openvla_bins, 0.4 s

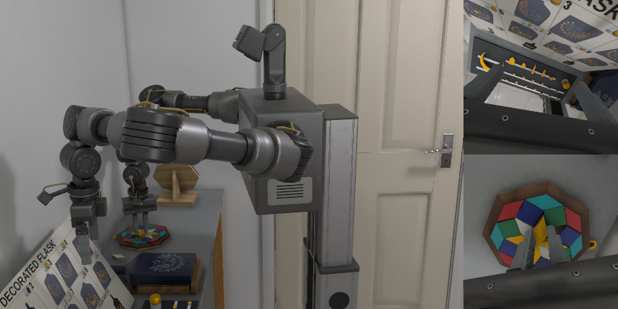R -310 260 1805, 2 96 29, -94 12 -32, 20. L -322 210 1201, 3 96 29, -10 -29 95, 110. Base. Camera 814, -3 -96 -29

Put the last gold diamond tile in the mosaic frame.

128 130 128 128 128 128 34 128 128 128 128 128 128 255 128 128 128
